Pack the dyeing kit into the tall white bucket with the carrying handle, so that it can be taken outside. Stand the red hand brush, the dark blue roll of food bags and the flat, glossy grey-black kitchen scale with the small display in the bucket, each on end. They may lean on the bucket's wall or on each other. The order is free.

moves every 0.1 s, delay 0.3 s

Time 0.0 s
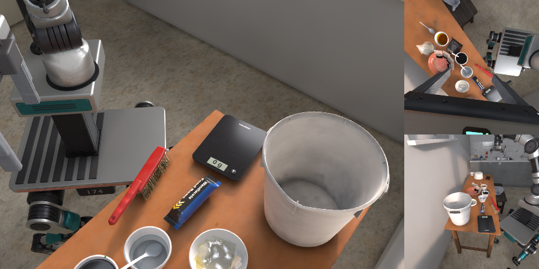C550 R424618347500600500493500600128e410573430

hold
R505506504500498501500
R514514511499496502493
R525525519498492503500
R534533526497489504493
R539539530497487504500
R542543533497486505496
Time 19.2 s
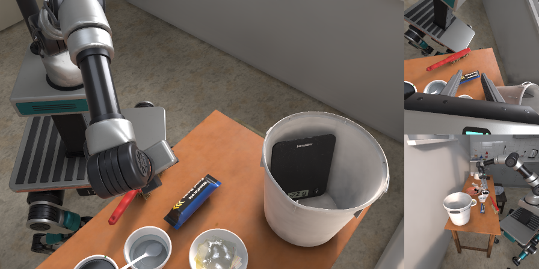C550 R468678369511579561589465529058e436599407

R462519486515519510500
R464521487515519510500e474531470
R465523487515519510500e468531471
R466526488515520510500e461531471
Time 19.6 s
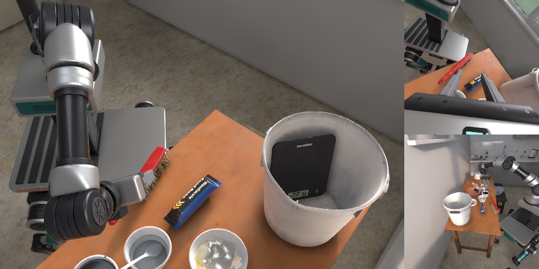C550 R456683364517569570596472504058e431609398

R467529489515520510500e458532473
R471534493515519510500e461533477
R475540497514517509500
R482545502511514507500
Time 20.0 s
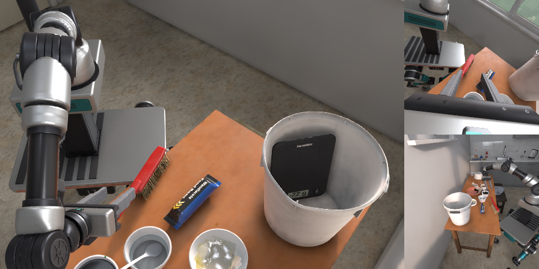C550 R445691360526559576597485480058e420619388

R488547507508511506500
R494539509505507504500
R498525507503504502500
hold
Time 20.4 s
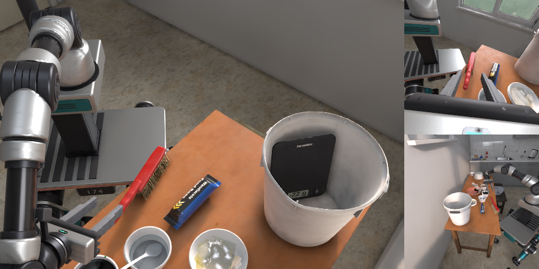C550 R438704360534551579593497462058e412629383

hold
R500501500
hold
hold
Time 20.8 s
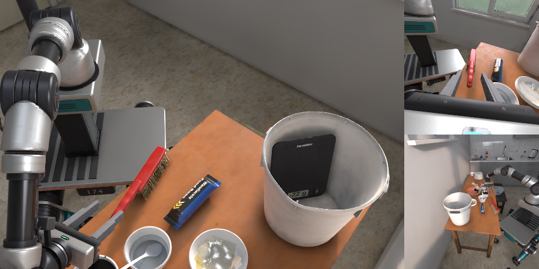C550 R438710362536550579591500459058e412632382

R502511505
R505522511
R507531515
R508534516500500500497
R507532515500500500507
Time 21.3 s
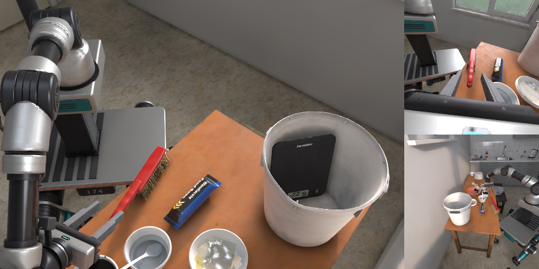C550 R438713363536550579591500459058e412632382

R506529513500500500507
R505525511
R504521508
R503514506
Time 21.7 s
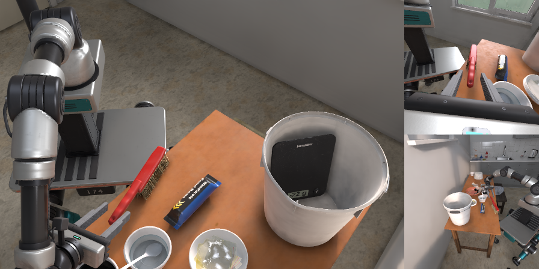C550 R441723368536549579591500459054e414635382

R501508503
hold
R500501500499500500460
R500500500500500501460
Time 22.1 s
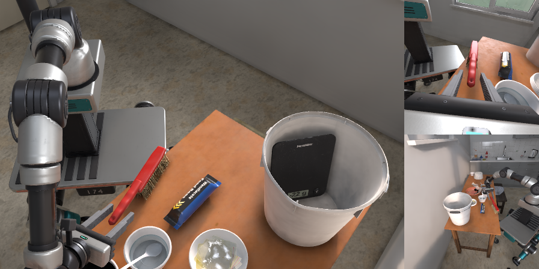C550 R442728370536549579591500459052e415637381

R500500500500500501460
R500500500
R500497500500500500500
R500485500
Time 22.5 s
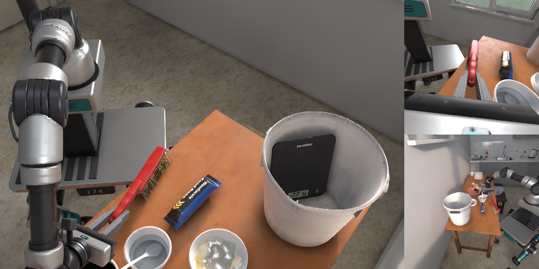C550 R442728370535550579591500459022e415637382

R500468500499500499500
R500449500498498498500
R499436501497497496500
R499428501494494494500
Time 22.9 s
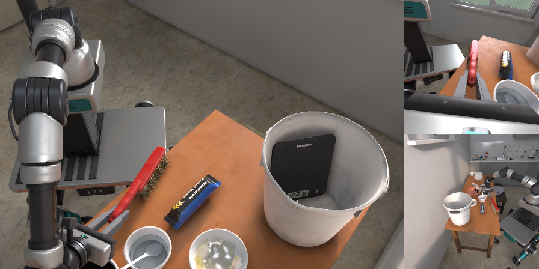C550 R442727370535551579591500459022e416636382

R499424502491493493500
R499424502488491491500
R500424503486489490500
R501426503485488488500
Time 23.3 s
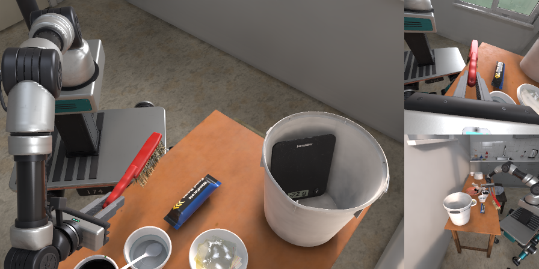C550 R441704370534555576593493464022e415616388

R503427503484487488500
R505431503483487488500
R506434504482487488500
R508439504482487487500
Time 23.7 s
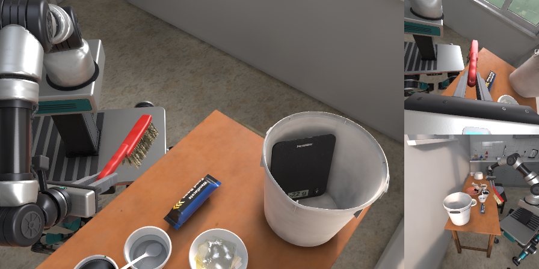C550 R442681371532564570595477478022e414597400

R510443504482487487500
R513447503482486487500
R516450503482486487500
R518453503482487487500
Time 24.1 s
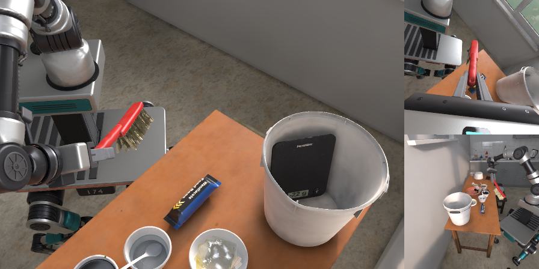C550 R444661372531574560592462499022e412584413

R520456503482487487500
R522459504482487487500
R525462504482487488500
R527465504482487488500
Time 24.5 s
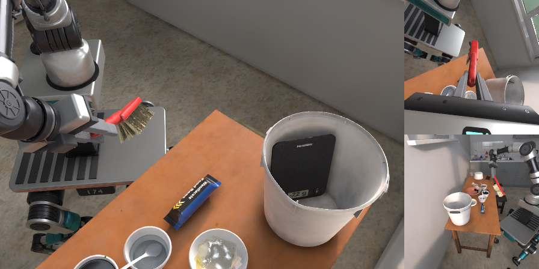C550 R449646372534581548585451521022e410576424

R529467504482487487500
R532469504482487487500
R534471505482487487500
R536472505482487487500
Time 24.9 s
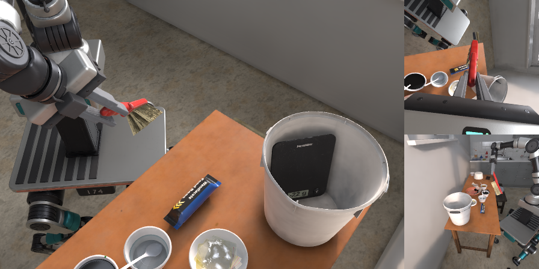C550 R456636374538584538575448541022e409572431

R537473505481487487500
R539475505481487487500
R540476505481487487500
R543477505482487487500
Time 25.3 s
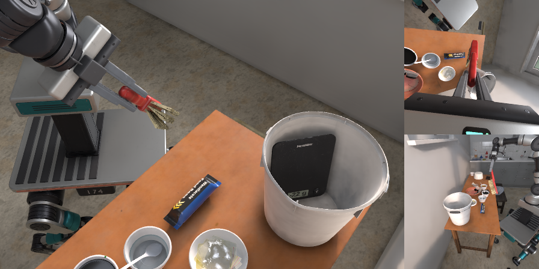C550 R468626375547585525558449564022e407568441

R544478504482487487500
R547479505482487487500
R549480505482487487500
R550481505481486487500
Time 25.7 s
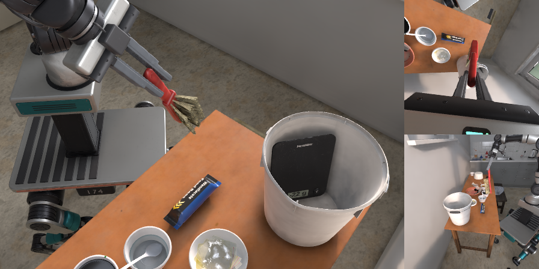C550 R481619377556582514541458581022e407566447

R552482504481486487500
R555485503482486488500
R557489502483486488500
R557496501484486490500
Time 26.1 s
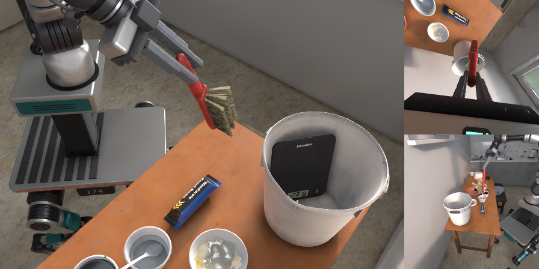C550 R497613378565575507523472593022e407566450

R553502500485487491500
R538504500489491494500
hold
R508500500498498498500
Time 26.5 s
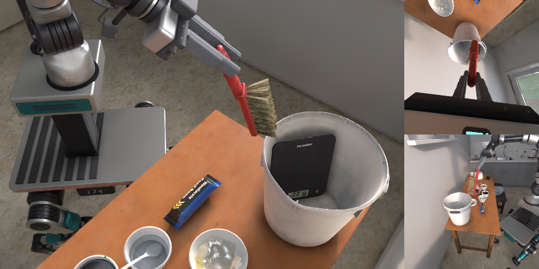C550 R515611379573568504506488599022e411567447

hold
hold
hold
R510512497499498500500
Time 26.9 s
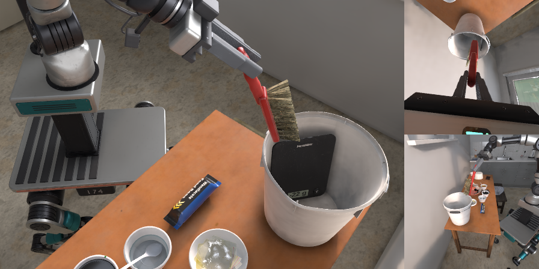C550 R520612379575566504501493600022e413568445

R520527494498496501500
R531542491497494502500
R536551490497493503500
R536555490497492503500
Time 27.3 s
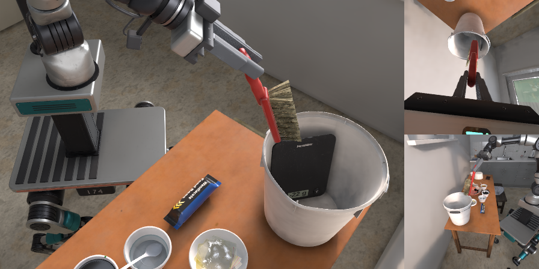C550 R523615378574567504499494600022e414568443

R535559491497492503500e528524464
R532561491498492504500e528527465
R530562492498492504500e529528467
R527563493498492504500e529529470
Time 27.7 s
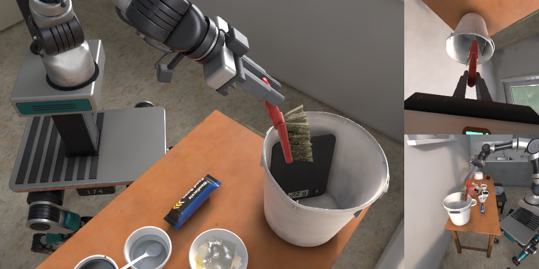C550 R533630376572569508492497600022e421573436

R524563495498493504500e527529473
R519561495498494504500
R514558496
R509553497499497502500
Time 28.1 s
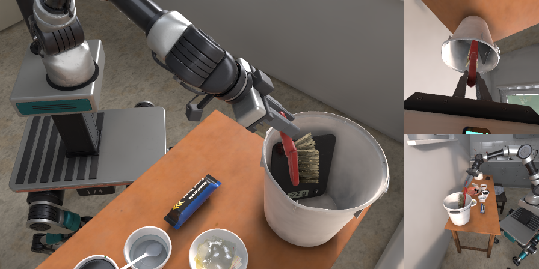C550 R543652373567573512483499598022e432583423

R504548498
R501541499
R499534499500499500500
R499527500
